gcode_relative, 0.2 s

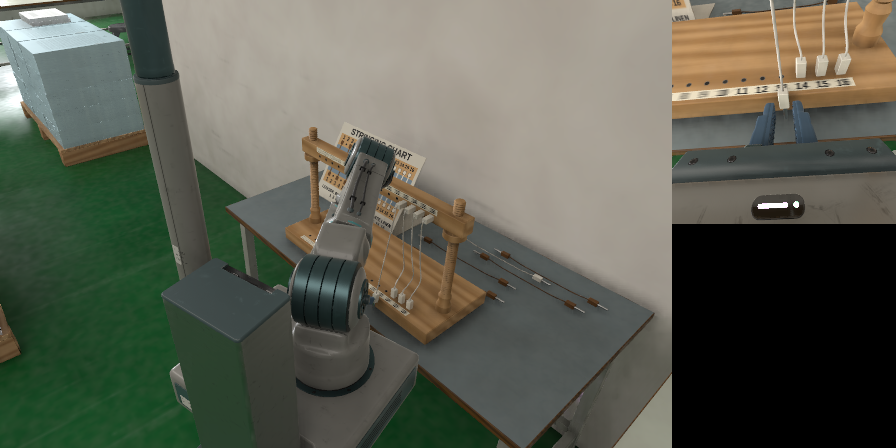R 437 155 74, 83 -22 -50, -26 -97 0, 20. Base. Camera -426 -365 977, 68 49 -55, 58 -81 0

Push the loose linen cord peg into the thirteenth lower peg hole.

G91 G1 X1.4 Y-0.2 Z-0.2 A0.0 B0.0 C0.0 S24.0
